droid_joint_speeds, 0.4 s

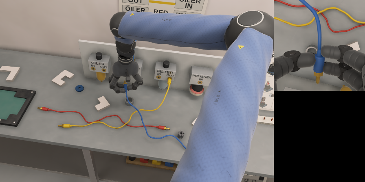R joints 106 21 -116 93 -69 14 57, 808 -55 1054, -1 0 -100, -26 97 0, 8, tips 0 -17 158, 15 11 159, -15 16 159. Torso joints 812. Base. Camera 77 -196 1883, 66 8 -75, 16 -99 3

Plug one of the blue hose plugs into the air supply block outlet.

[-0.18, -0.13, 0.01, -0.48, -0.02, 0.02, 0.23, 1.00, 0.000, 0.000, 0.000, 0.000, 0.000, 0.000, 0.000, 0.000, 0.000, 0.000, 0.000, 0.000, 0.000]
